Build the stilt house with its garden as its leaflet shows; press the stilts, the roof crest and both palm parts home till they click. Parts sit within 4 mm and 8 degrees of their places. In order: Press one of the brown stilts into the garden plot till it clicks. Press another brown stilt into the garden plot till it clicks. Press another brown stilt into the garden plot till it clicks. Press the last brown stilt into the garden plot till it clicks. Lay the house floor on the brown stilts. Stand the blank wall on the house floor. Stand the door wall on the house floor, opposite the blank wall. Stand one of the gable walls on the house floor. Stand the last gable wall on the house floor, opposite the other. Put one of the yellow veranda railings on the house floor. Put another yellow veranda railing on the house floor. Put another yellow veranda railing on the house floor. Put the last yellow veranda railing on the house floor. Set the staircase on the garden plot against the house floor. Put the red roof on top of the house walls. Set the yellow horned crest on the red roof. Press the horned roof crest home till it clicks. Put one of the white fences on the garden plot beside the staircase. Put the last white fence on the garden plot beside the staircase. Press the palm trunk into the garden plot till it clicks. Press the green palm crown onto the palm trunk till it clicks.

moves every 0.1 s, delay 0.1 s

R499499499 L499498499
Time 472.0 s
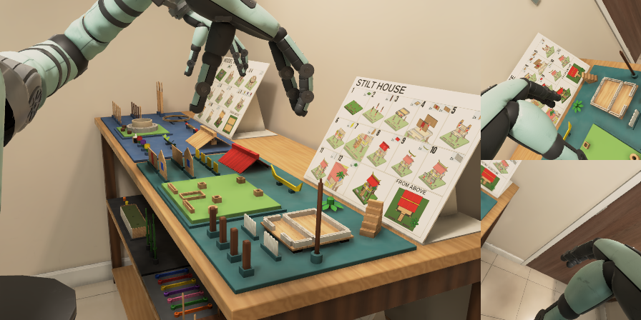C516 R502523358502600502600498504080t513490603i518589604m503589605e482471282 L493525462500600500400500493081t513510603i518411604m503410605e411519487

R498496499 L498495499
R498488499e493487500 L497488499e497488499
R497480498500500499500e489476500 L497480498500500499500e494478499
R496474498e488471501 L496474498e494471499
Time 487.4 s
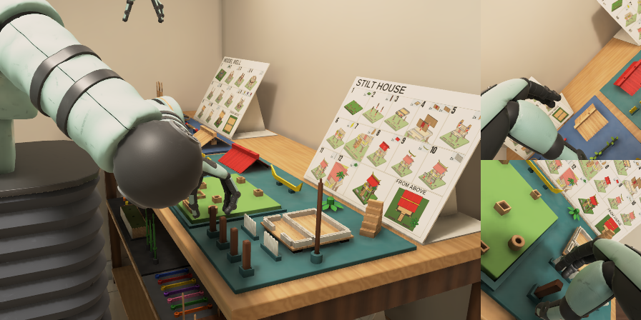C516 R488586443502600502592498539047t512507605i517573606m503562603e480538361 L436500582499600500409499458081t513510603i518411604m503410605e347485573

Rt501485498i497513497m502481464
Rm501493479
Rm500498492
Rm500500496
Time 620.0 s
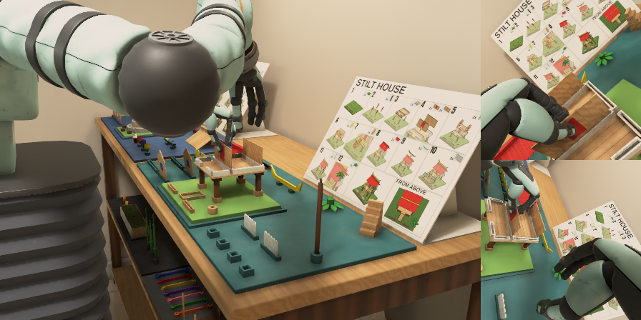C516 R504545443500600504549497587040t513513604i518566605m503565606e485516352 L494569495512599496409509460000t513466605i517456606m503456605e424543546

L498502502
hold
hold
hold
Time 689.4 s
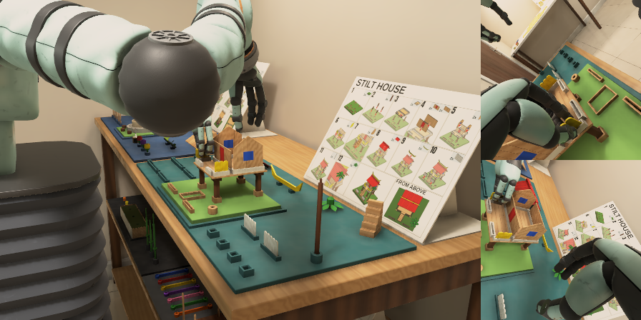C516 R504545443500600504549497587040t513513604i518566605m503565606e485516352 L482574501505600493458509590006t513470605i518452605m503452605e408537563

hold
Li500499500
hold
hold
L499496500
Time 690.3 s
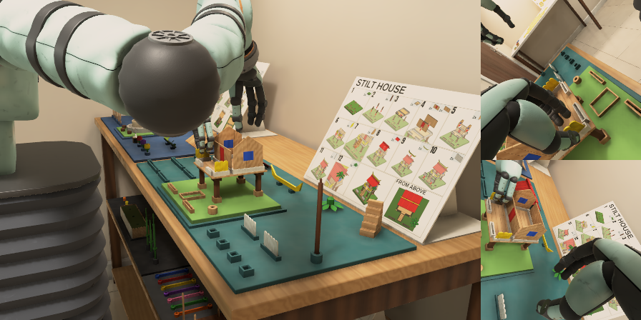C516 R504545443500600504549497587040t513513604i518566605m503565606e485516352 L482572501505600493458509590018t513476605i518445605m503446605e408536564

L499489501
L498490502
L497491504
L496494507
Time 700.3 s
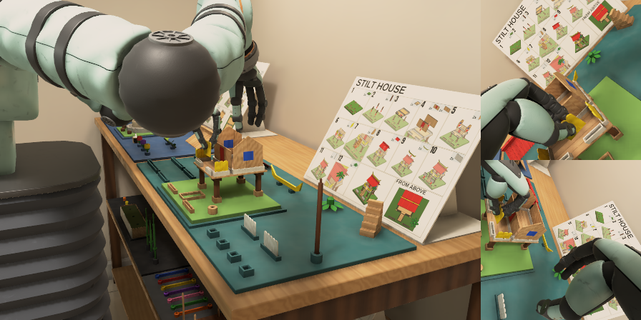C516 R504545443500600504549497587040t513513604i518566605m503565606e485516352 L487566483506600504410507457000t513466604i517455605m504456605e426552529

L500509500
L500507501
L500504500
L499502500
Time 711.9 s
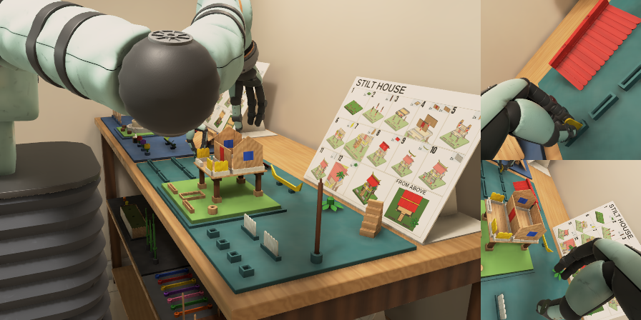C516 R504545443500600504549497587040t513513604i518566605m503565606e485516352 L473593573505600503409505459000t513468605i517456606m503456606e377531574

L499499500t501491497i500504498
Li500505498m500504498
hold
hold
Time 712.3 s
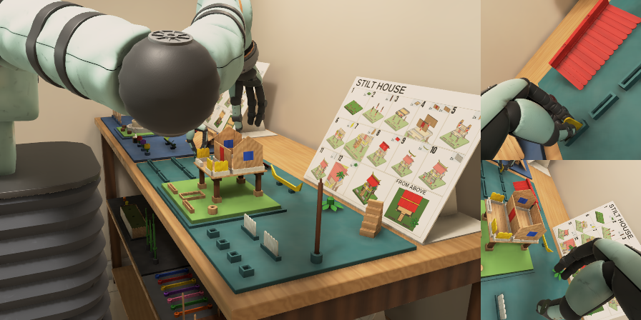C516 R504545443500600504549497587040t513513604i518566605m503565606e485516352 L473593573504600503409505459000t513467605i518456605m503456605e377531574

L499494499t500492497
L499489499
L499483499
L499480498
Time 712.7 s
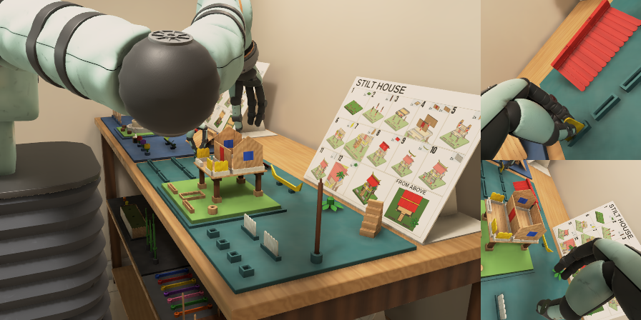C516 R504545443500600504549497587040t513513604i518566605m503565606e485516352 L473590573505600503409505459000t513467604i518456605m503456605e377529575

L499479496
L499479492
L498481486
L497484481
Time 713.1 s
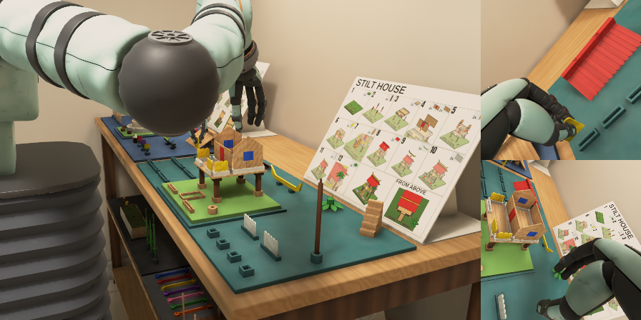C516 R504545443500600504549497587040t513513604i518566605m503565606e485516352 L473583572505600503409505459000t513467604i518456605m503457605e376525576

L497486476e504497501
L497487472
L496487471
L496487470
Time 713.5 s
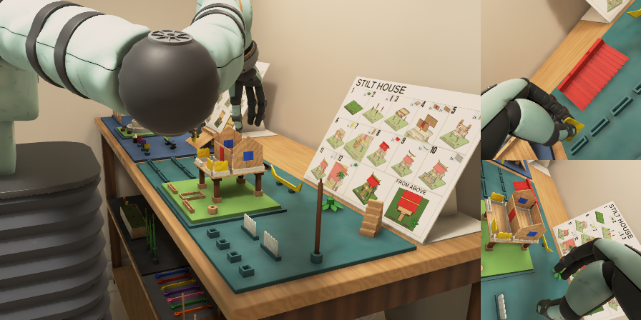C516 R504545443500600504549497587040t513513604i518566605m503565606e485516352 L472577562505600503409506459000t513467604i518456605m503457605e377524577

L496487470
L496487471
L497487471
L497488470
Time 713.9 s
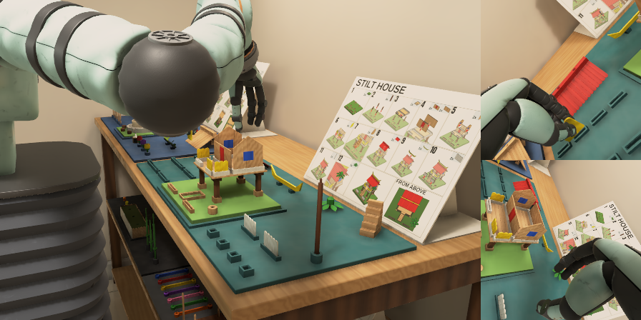C516 R504545443500600504549497587040t513513604i518566605m503565606e485516352 L470571547505600503409506459000t513467604i518456605m503457605e383527575

L496488470
L496488470
L497488470500500499500
L498489470
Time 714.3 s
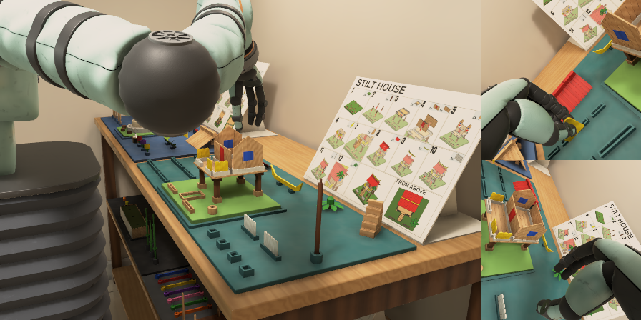C516 R504545443500600504549497587040t513513604i518566605m503565606e485516352 L469567536505600503409506459000t513467604i518456605m503457605e388529574

L501490470
L504491470
L506494470500501500500
L508496469
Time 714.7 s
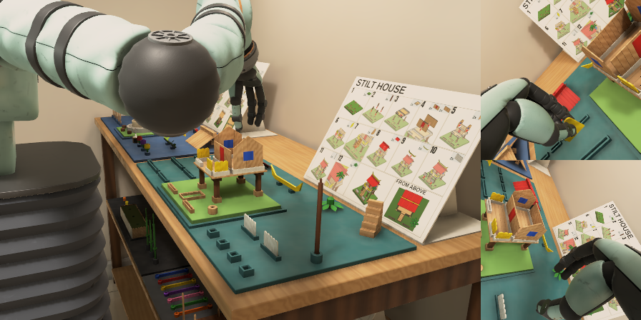C516 R504545443500600504549497587040t513513604i518566605m503565606e485516352 L469563523506600503409506459000t513467604i518456605m503457605e399534569

L510497470499500499500
L511498472
L510498474500501499500
L510498476
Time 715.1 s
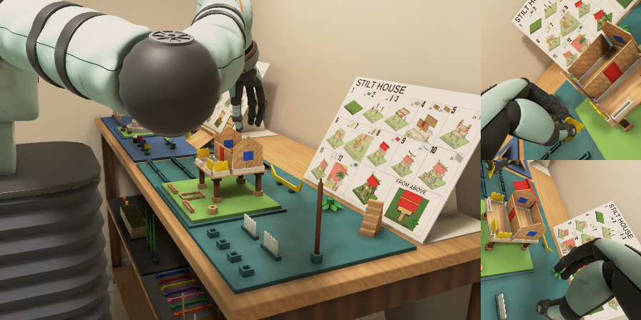C516 R504545443500600504549497587040t513513604i518566605m503565606e485516352 L474562510506600502409507459000t513467604i518456605m503457605e412538560

L509499479
L507499481
L506501485
L505504488
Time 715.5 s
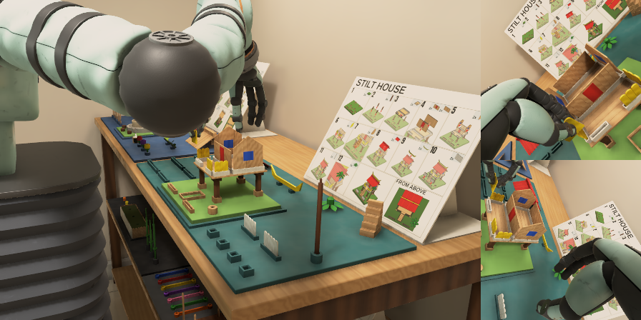C516 R504545443500600504549497587040t513513604i518566605m503565606e485516352 L479562499507600503409507460000t513467604i518456605m503457605e422540551

L503508493500500499500
L502512498
L500512501
L499510502
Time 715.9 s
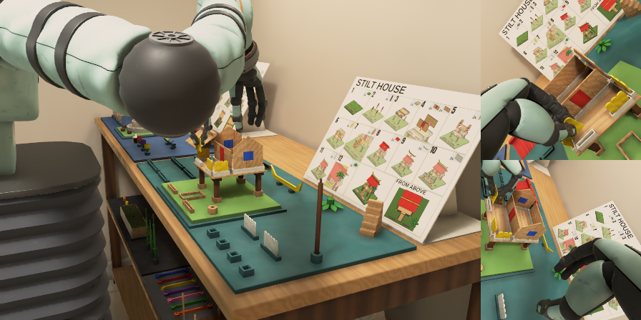C516 R504545443500600504549497587040t513513604i518566605m503565606e485516352 L481567496507600503409508460000t513467604i518456605m503457605e422542549

L499508502
L499505501
L499502500
hold
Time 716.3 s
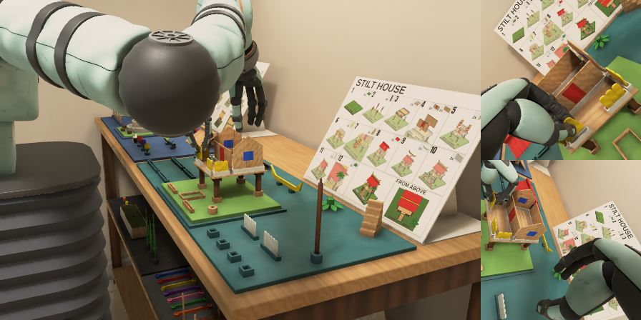C516 R504545443500600504549497587040t513513604i518566605m503565606e485516352 L481571497508600503409508460000t513467604i518456605m503457605e420543550

hold
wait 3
L499498501
Le500496503
L498499501
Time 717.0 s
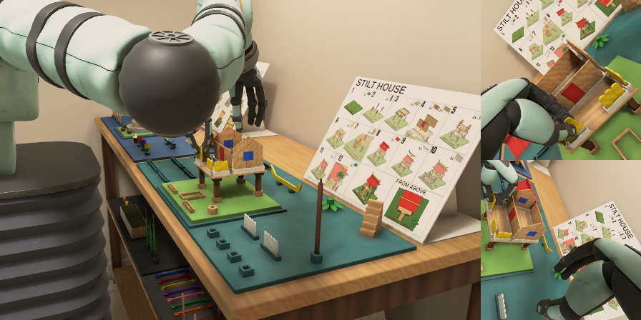C516 R504545443500600504549497587040t513513604i518566605m503565606e485516352 L481571497508600503409508460000t513467604i518456605m503457605e420543550

hold
hold
L499499500500503501500
L499499500500505501500
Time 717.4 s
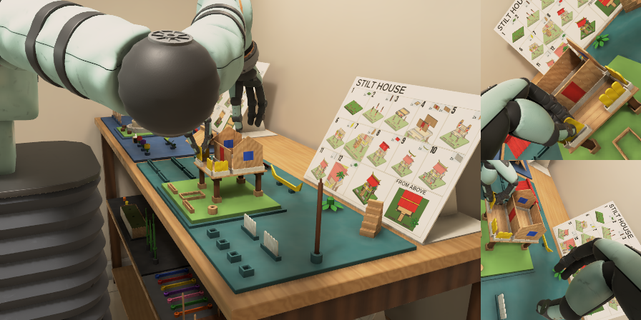C516 R504545443500600504549497587040t513513604i518566605m503565606e485516352 L481571497507600503408508462000t513467604i518456605m503457605e420542551

L498500501
L498501501500501500500
L499501500
L499501500
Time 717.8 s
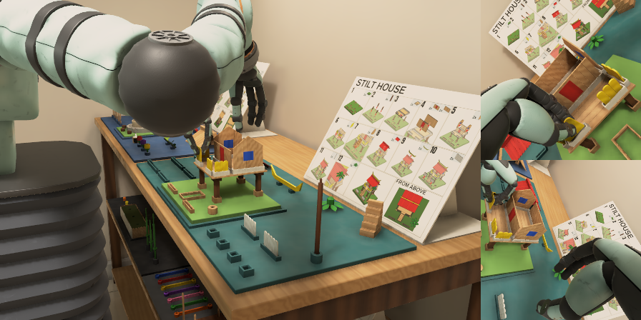C516 R504545443500600504549497587040t513513604i518566605m503565606e485516352 L481572497507600503407507464000t513467604i518456605m503457605e420541552

hold
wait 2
L499499501
L498499502501500500500
L498500501
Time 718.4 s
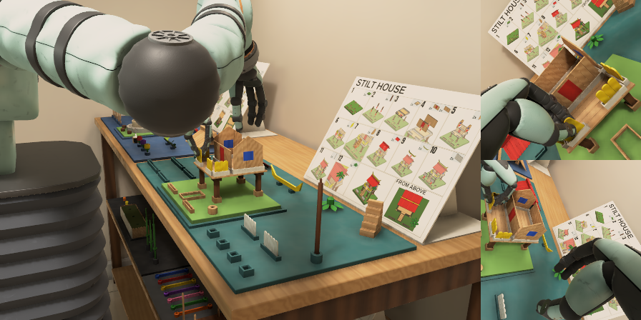C516 R504545443500600504549497587040t513513604i518566605m503565606e485516352 L481572498507600503407507464000t513467604i518456605m503457605e419542552

L499501500
L499502500
L499502501t501491497i499506498m501503499
L499501501
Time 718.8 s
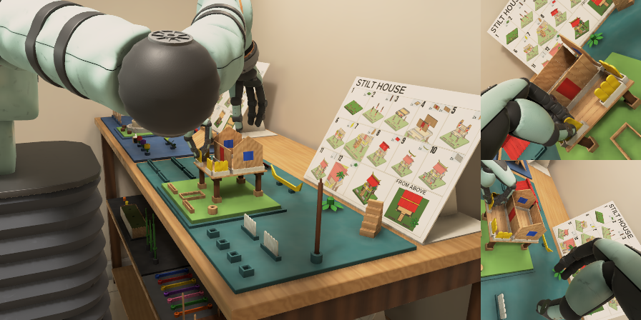C516 R504545443500600504549497587040t513513604i518566605m503565606e485516352 L481573497507600503407507464000t513467604i518456605m503457605e419542551

L498500500
hold
L499499500
hold
